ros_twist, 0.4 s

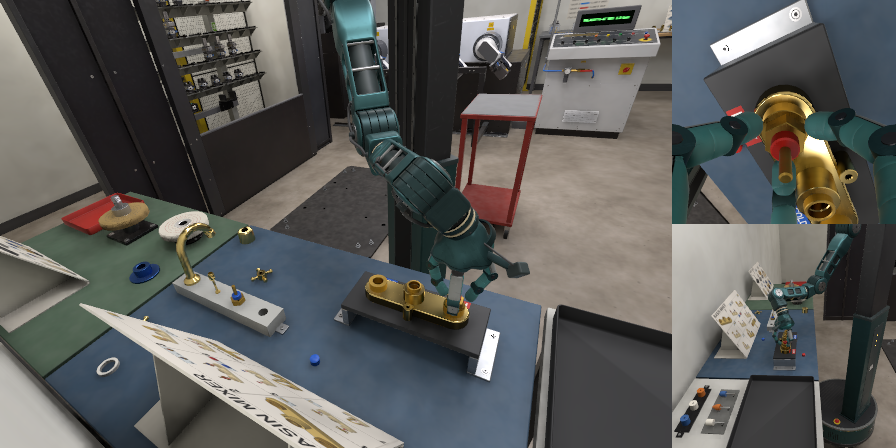R 104 486 119, 0 0 -100, 97 -24 0, 35, tips 0 -26 152, 23 13 152, -22 13 152. Base. Camera 408 827 568, -23 -81 -54, -94 34 -10

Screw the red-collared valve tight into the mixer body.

twist: {linear: {x: 0.002, y: 0.002, z: -0.003}, angular: {x: 0.00, y: 0.00, z: -0.11}}
gripper: {position: 0.024}
thumb: {thumb_x: 0.000, thumb_y: 0.015, thumb_z: 0.000}
index: {index_x: -0.010, index_y: -0.005, index_z: 0.001}
middle: {middle_x: 0.009, middle_y: -0.005, middle_z: 0.002}
cmd_vel: {linear: {x: 0.000, y: 0.000}, angular: {z: 0.000}}
